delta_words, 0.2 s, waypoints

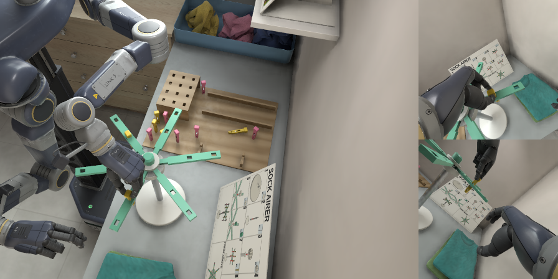R -332 844 188, 56 81 -17, 82 -57 0, 70, tips 15 4 125, 24 89 126, 6 89 125, -10 40 66, -21 39 60. L -180 762 296, -3 97 -26, -94 5 32, 3, tips 16 -33 124, 16 -59 126, 7 -45 64, -10 -43 57, -21 -41 52. Base. Camera 1893, 3 86 51, 100 -3 0

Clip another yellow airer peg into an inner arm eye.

R right 0 open 1t500500500i500500500m500500500r500500500l500500500 L down 5 close 3t500493498i501507498m500500500r500500500l500500500 B500500500
